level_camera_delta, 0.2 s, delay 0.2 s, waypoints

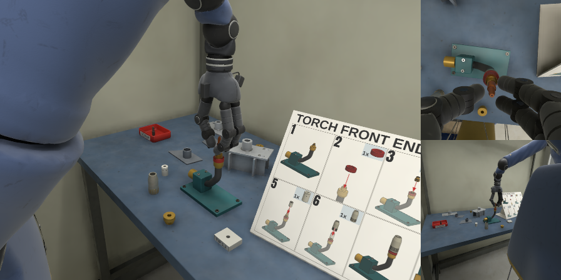R 23 318 696, 0 100 -1, 69 -1 -73, 16, tips 0 -20 176, 15 18 178, -15 18 178. Camera 495, 1 41 91, 100 -2 0

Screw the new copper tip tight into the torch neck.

R505500497500410502499t500499500i500500500m500499500
